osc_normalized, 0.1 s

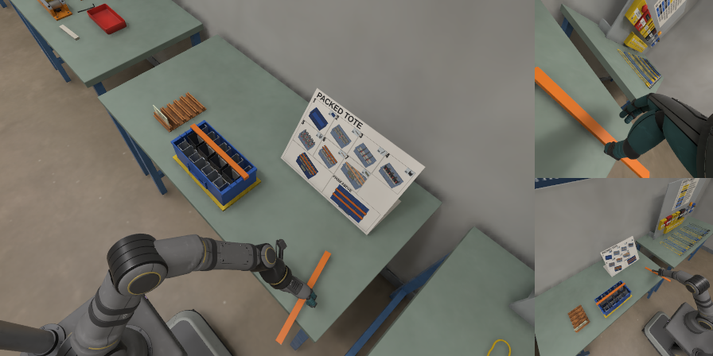R 503 -199 62, 6 -8 -99, 23 -97 9, 45, tips 13 10 104, 18 69 105, 4 68 105. Base. Camera 287 -280 1031, 36 38 -85, 73 -69 0

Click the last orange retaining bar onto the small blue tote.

[0.037, -0.009, -0.015, 0.038, 0.010, 0.007, -0.12, 0.000, 0.000, 0.000, 0.000, 0.000, 0.000, 0.000, 0.000, 0.000, 0.000, 0.000, 0.000]
